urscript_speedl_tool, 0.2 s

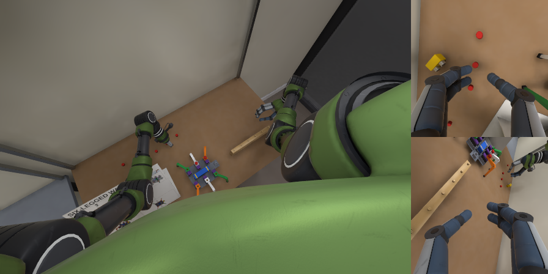R 308 822 459, -77 59 -24, -64 -73 25, 27, tips 0 -22 146, 12 21 147, -12 22 147. L -230 909 350, -2 99 16, 73 12 -68, 27, tips 0 23 145, 12 -22 147, -12 -21 146. Base. Camera 1006, 0 93 38, 100 0 0

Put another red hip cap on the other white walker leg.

speedl(in_tool([0.000, 0.000, 0.000, 0.00, 0.00, 0.00]), a=5) # right
rq_move(200) # right
set_thumb([0.000, 0.000, 0.000]) # right
set_index([0.000, 0.000, 0.000]) # right
set_middle([0.000, 0.000, 0.000]) # right
speedl(in_tool([-0.004, -0.045, 0.075, -0.19, -0.32, -1.41]), a=5) # left
rq_move(200) # left
set_thumb([0.000, 0.000, 0.000]) # left
set_index([0.000, 0.000, 0.000]) # left
set_middle([0.000, 0.000, 0.000]) # left
set_base([0.000, 0.000, 0.00])
